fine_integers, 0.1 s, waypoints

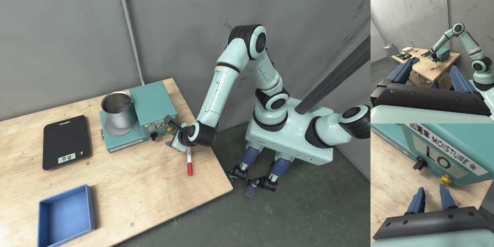R 275 -500 39, -18 -54 -82, -98 2 20, 38. L 299 107 366, -2 -100 -7, -93 4 -37, 94. Camera 578 -342 663, -53 -18 -83, -38 93 4
27463,-50018,3879,18562,-17833,3492,3781,29874,10707,36572,10296,-15511,14312,9400

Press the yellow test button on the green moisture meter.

28485,-49212,3926,18583,-17822,3509,3781,29890,10711,36583,10292,-15506,14312,9400
